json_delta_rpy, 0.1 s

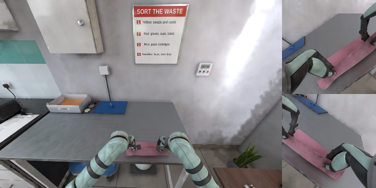R 428 -95 45, -12 25 -96, 99 1 -12, 3, tips 13 31 104, 18 46 104, 3 47 105. L 430 49 44, -12 -25 -96, -99 -1 12, 2, tips 12 -26 106, 15 -40 105, 4 -42 106. Base. Head 1 27. Camera 109 2 599, 87 2 -50, 2 -100 0

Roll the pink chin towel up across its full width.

{"right": {"position": {"x": 0.3, "y": -0.1, "z": 0.4}, "rotation": {"roll": 0.1, "pitch": 0.2, "yaw": 0.1}, "grip": 0.00, "thumb": {"thumb_x": -0.5, "thumb_y": -3.5, "thumb_z": 1.5}, "index": {"index_x": 0.0, "index_y": 2.0, "index_z": 1.0}, "middle": {"middle_x": -0.4, "middle_y": 1.0, "middle_z": 1.5}}, "left": {"rotation": {"roll": 0.0, "pitch": 0.4, "yaw": -0.1}, "grip": 0.00}}
